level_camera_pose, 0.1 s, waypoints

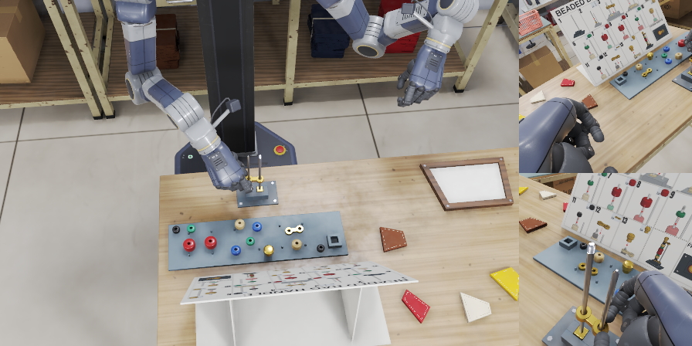R -28 1028 658, 43 89 16, 34 1 -94, 6, tips 19 32 107, 18 60 109, 6 45 63, -11 43 56, -22 42 51. L 338 898 818, -34 94 5, 17 0 99, 17, tips 17 -24 107, 17 -69 107, 6 -43 74, -10 -41 66, -21 -40 59. Base. Camera 1101, 0 83 55, 100 0 0
R493757414543589516534501406006t500500500i500500500m500500500r500500500l500500500 L584724455466594505517500599017t500500500i500500500m500500500r500500500l500500500 B500500500

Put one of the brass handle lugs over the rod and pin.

R493763414542589516535500406000t500504497i501494497m500500501r501500501l500500501 L585724455466594505517500599018i500500501m500500499l499500500
